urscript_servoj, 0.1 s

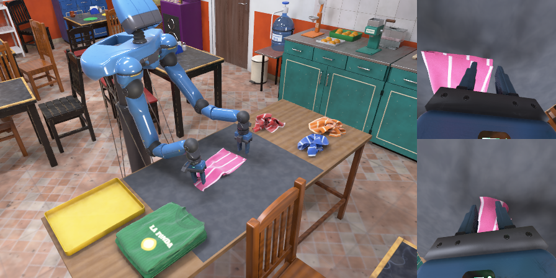R joints 18 9 113 1 -113 -103, 481 -339 858, 16 -3 -99, -98 7 -16, 40. L joints -22 42 61 0 -100 -89, 637 -6 863, 5 -2 -100, 94 -35 5, 42. Torso joints 630. Base. Camera 989 -1508 1981, -30 78 -56, 94 34 -3
servoj([0.3100, 0.1606, 1.9676, 0.0249, -1.9672, -1.8013]) # right
rq_move(147) # right
servoj([-0.3763, 0.7350, 1.0655, 0.0066, -1.7491, -1.5484]) # left
rq_move(141) # left
set_torso([0.630])
set_base([0.000, 0.000, 0.0000])

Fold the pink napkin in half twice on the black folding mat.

servoj([0.2955, 0.1653, 1.9574, 0.0131, -1.9714, -1.6517]) # right
rq_move(142) # left
set_base([0.000, 0.000, -0.0001])
